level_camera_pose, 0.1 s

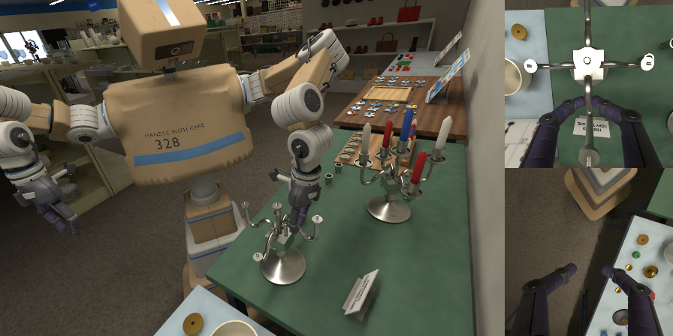R -492 375 419, 0 100 0, 93 -1 -36, 36, tips 0 -27 146, 0 26 146. L 60 451 437, -11 99 7, 54 0 84, 5, tips 0 11 146, 0 -11 146. Base. Camera 637, -6 53 85, 99 12 0
R377594355500600500593499464036t500500500i500500500 L515613359489599507554500584005t500500500i500500500 B500500500

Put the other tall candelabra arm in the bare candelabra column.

R377594355500600500593500464036i500501500 L515613359489599507554500584000t500480490i500530483
